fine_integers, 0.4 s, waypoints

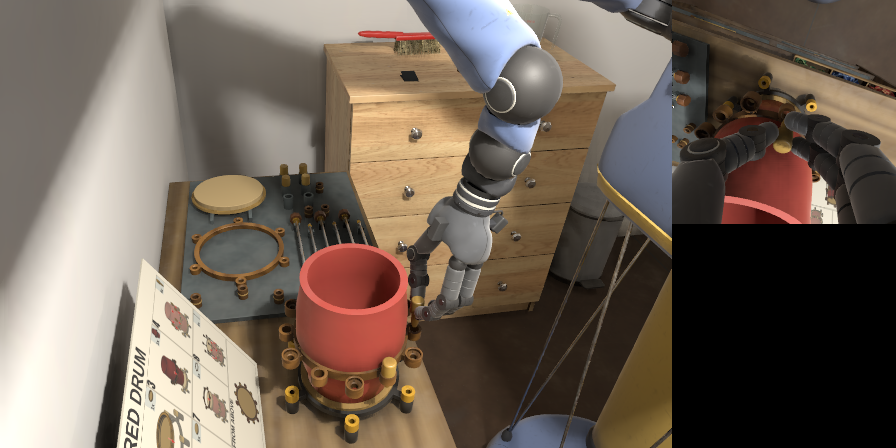R 525 -13 192, 25 -2 -97, -21 98 -7, 9, tips 0 -17 177, 15 10 176, -15 18 179. Base. Camera 810 571 782, -19 -79 -58, -98 21 3
52528,-1281,19247,-3138,28699,-677,874,0,-1741,17687,1517,996,17650,-1517,1770,17904,0,0,0

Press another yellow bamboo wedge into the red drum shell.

52620,-1363,19181,-3129,28703,-651,0,0,-1253,17528,1517,1156,17700,-1517,915,17602,0,-3,-3
